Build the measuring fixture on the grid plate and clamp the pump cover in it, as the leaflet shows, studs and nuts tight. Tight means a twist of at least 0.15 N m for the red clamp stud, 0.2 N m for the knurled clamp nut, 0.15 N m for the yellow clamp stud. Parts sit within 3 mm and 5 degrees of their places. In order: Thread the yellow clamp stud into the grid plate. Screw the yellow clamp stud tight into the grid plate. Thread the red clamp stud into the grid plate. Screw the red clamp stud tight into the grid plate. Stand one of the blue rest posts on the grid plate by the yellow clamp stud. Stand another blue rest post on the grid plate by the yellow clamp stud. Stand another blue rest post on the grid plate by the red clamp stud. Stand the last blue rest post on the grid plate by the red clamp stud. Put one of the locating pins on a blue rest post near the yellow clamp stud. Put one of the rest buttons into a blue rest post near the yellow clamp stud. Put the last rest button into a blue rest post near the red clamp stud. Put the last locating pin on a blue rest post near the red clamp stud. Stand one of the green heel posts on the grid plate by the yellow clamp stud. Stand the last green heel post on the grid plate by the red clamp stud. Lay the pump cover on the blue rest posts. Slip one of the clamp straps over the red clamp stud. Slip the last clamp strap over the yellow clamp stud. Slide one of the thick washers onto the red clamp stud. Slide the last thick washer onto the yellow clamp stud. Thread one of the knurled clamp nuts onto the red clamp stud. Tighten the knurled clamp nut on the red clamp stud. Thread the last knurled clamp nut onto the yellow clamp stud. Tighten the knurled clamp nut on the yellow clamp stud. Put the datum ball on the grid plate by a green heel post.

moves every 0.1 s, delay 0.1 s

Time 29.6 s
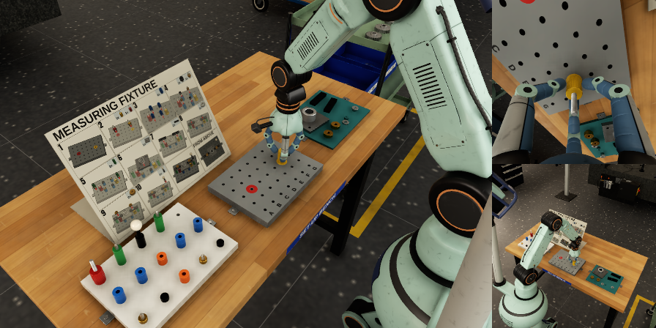C543 R524681455500600500484500599031t500476646i520512646m480512647e558552410

R500500500500440500500
R500500500500441500500
R500500500500440500500
R499500500500441500500
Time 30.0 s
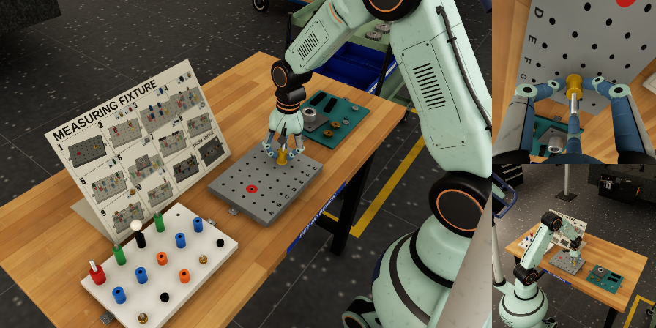C543 R524681455500600500419500558031t500476646i521512646m480512647e558552410

R499500500500440500500
R500500500501440500500
R500500500501441500500
R500500500500441499500
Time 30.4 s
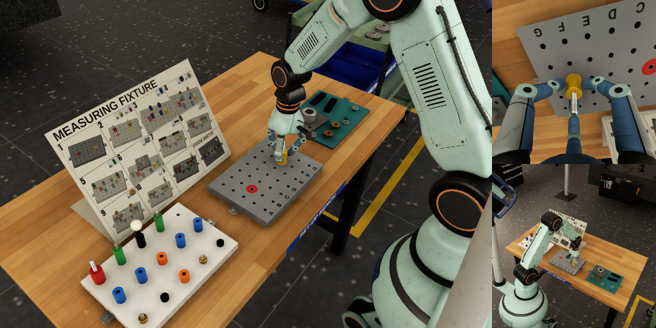C543 R524681455499600500404499473031t500476646i521512646m480512647e558552410

R500500500500441499500
R500500500500441500500
R500500500500441500500
R500500500500440500500
